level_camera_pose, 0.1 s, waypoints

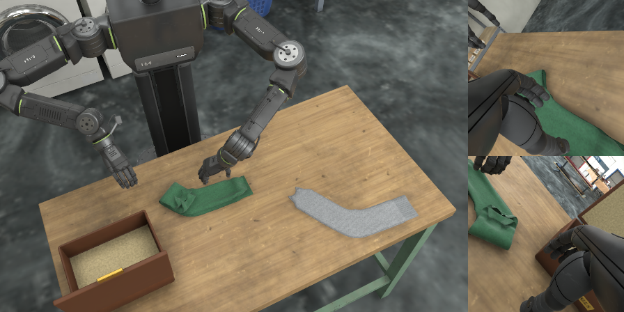R -368 1187 801, 6 100 -7, 64 -9 -76, 68, tips 12 -1 105, 18 80 105, 3 80 105, -11 80 102, -23 80 90. L -91 1223 818, 12 99 3, 99 -12 -8, 55, tips 13 -5 105, 18 -73 105, 4 -71 105, -11 -71 102, -23 -73 92. Base. Camera 1309, -2 81 59, 100 3 0
R408797450506600493564491424068t500500500i500500500m500500500r500500500l500500500 L477806455512599503599488492055t500500500i500500500m500500500r500500500l500500500 B500500500

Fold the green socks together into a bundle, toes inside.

R403796450503600494559493420071t500498500i500502500m500502500r500502500l500501500 L468806453514599502597487481050t500497500i500503500m500503500r500503500l500503500 B500499500
